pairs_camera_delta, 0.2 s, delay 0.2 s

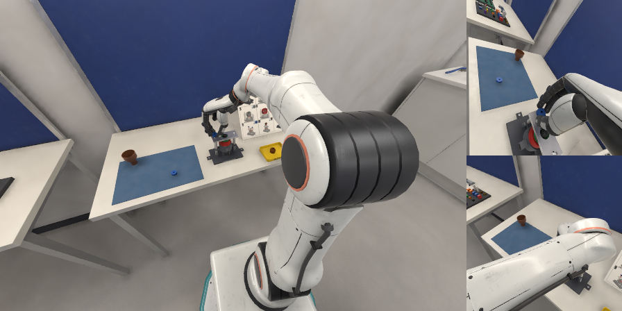R -83 -104 712, -9 69 72, -88 -39 26, 15, tips 21 48 176, 34 85 178, 9 83 177, -14 61 80, -31 59 72. Camera 592, 0 -70 -72

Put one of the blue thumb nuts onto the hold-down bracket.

position x=-1 y=+1 z=+2 rotation rx=+0.0 ry=-0.1 rz=+0.0 grip=-15 thumb thumb_x=+3 thumb_y=+21 thumb_z=-7 index index_x=-3 index_y=-14 index_z=-5 middle middle_x=-1 middle_y=-8 middle_z=-3 ring ring_x=+0 ring_y=+0 ring_z=+0 little little_x=+1 little_y=+0 little_z=+1
